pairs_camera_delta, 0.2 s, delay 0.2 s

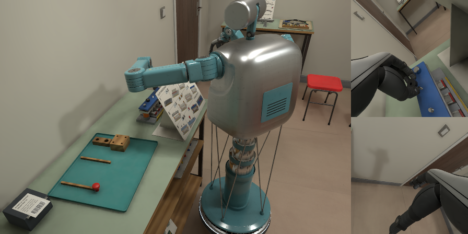R 267 -405 1734, 3 82 57, -50 -48 72, 96, tips 15 -12 123, 21 106 124, 4 106 125. L -124 -185 1597, 4 82 57, -19 56 -80, 17, tips 15 -29 124, 23 -60 125, 6 -63 125. Base. Camera 898, -3 -82 -57

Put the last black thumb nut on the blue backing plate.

R: position x=+0 y=+0 z=+0 | L: position x=+0 y=+3 z=+1 rotation rx=+0.2 ry=+0.3 rz=-0.6 grip=-15 thumb thumb_x=+0 thumb_y=-16 thumb_z=-5 index index_x=-1 index_y=+8 index_z=-3 middle middle_x=+0 middle_y=+7 middle_z=-3 | base forward=+0 left=+0 turn_left=+0.0
